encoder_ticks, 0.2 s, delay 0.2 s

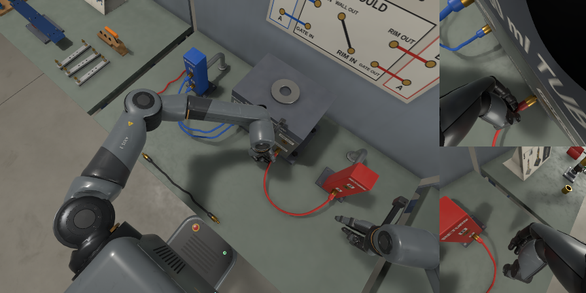R joints 108 95 -117 111 -82 68 -62, 485 -279 195, 7 54 -84, 9 -84 -54, 31, tips 17 23 123, 26 71 125, 6 71 124, -13 40 66. L joints 72 44 -81 81 -95 65 -36, 564 5 63, 9 -70 -71, -2 -71 70, 7, tips 16 -34 124, 24 -58 126, 6 -57 125, -13 -40 67. Torso joints 715. Base. Camera 250 6 871, 27 21 -94, 62 -78 0
3275,3134,722,3307,1121,2826,1346,31,17,23,123,26,71,125,6,71,124,-13,40,66,2864,2549,1129,2971,972,2793,1637,7,16,-34,124,24,-58,126,6,-57,125,-13,-40,67,715,0,0,2048

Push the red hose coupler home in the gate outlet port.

3275,3134,722,3307,1121,2826,1346,31,17,24,123,26,71,125,6,71,125,-13,40,67,2864,2549,1129,2971,972,2793,1637,0,17,-38,124,25,-57,125,6,-48,125,-13,-40,66,715,0,0,2048
